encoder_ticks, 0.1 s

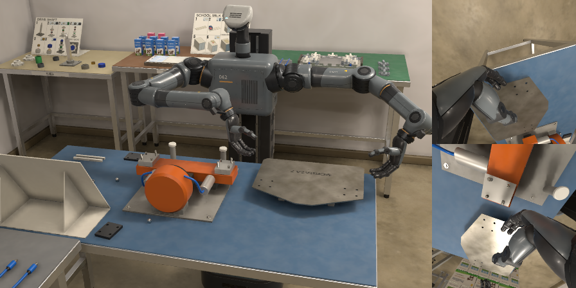R joints 71 49 -64 116 -101 57 11, 438 124 173, 32 91 -27, -10 -25 -96, 59, tips 17 10 124, 27 83 125, 6 87 124, -16 88 121. L joints -15 94 -9 57 -36 86 -112, 432 578 136, 41 -88 -26, 10 -24 97, 69, tips 17 -4 124, 27 -89 125, 6 -89 125, -16 -89 121. Torso joints 586. Base. Camera 2174 515 990, -87 -27 -41, -28 96 -3
2861,2601,1317,3362,898,2692,2174,59,17,10,124,27,83,125,6,87,124,-16,88,121,1874,3120,1950,2696,1636,3022,772,69,17,-4,124,27,-89,125,6,-89,125,-16,-89,121,586,0,0,2048

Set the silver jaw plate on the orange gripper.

2838,2596,1297,3363,866,2672,2175,38,17,20,123,26,73,125,6,75,124,-15,76,121,1882,3102,1936,2695,1626,3009,766,48,17,-15,124,26,-76,125,6,-77,125,-15,-77,121,586,0,0,2048
